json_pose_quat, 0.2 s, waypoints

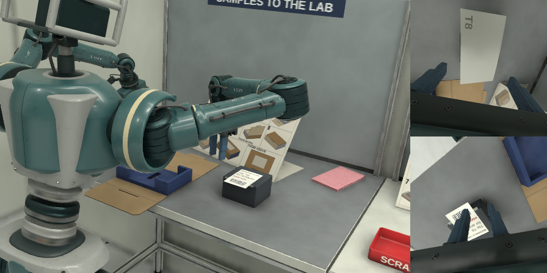R 425 -205 157, 1 0 -100, 42 91 1, 32. L 617 226 153, 31 -6 -95, 93 -21 31, 110. Base. Camera -711 -726 665, 84 42 -34, 46 -88 6
{"right": {"position": [0.425, -0.205, 0.157], "rotation": [0.002, 0.213, 0.977, 0.002], "gripper": 0.032}, "left": {"position": [0.617, 0.226, 0.153], "rotation": [0.119, 0.770, 0.619, 0.103], "gripper": 0.110}, "base": [0.000, 0.000, 0.000]}

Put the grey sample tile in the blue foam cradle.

{"right": {"position": [0.423, -0.264, 0.163], "rotation": [-0.001, 0.289, 0.957, -0.001]}, "left": {"position": [0.629, 0.233, 0.115], "rotation": [0.129, 0.727, 0.664, 0.115]}}
